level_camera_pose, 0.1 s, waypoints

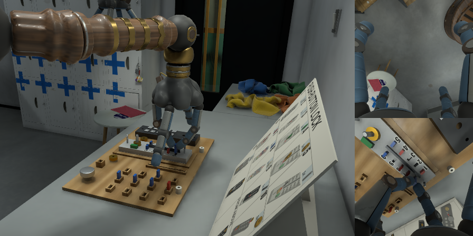R 6 337 731, 0 100 0, 95 0 -32, 2, tips 0 -11 179, 139 0 163, 0 11 179, -141 0 162. L -261 118 1331, 0 100 0, -7 0 -100, 195, tips 0 110 179, 110 0 179, 0 -110 179, -110 0 179. Camera 402, 1 34 94, 100 -3 0
R502584433500600500595500468002t500500500i500500500m500500500r500500500 L435529583500600500493500400195t500500500i500500500m500500500r500500500

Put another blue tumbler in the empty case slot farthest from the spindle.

R502584433500600500595501468000t500501499m500498499r499500499
